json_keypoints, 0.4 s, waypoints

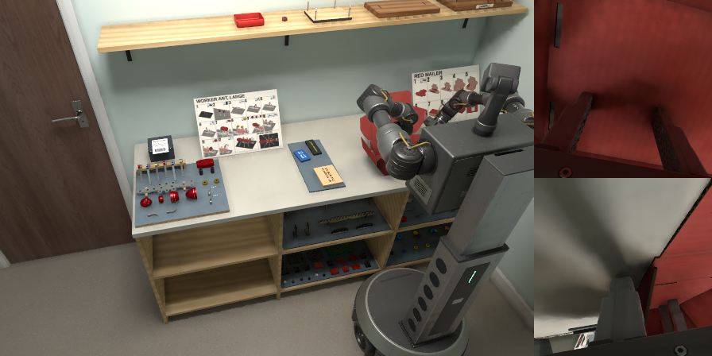R 592 -248 824, -16 69 -70, -98 -22 0, 0. L 469 -11 815, 0 0 -100, -2 -100 0, 59. Base. Camera -801 983 2037, 72 -20 -66, -27 -96 0
{"right": {"points": [610.9, -331.4, 908.5, 602.0, -246.0, 824.1, 582.4, -250.3, 824.1]}, "left": {"points": [469.4, -10.5, 934.8, 468.5, -50.3, 814.9, 470.4, 29.1, 814.8]}, "base": [0.0, 0.0, 0.000]}

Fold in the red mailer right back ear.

{"right": {"points": [591.4, -324.0, 917.4, 583.9, -239.0, 832.5, 564.3, -242.9, 832.7]}, "left": {"points": [470.1, -10.1, 925.9, 468.6, -50.5, 806.1, 470.5, 29.0, 805.7]}}
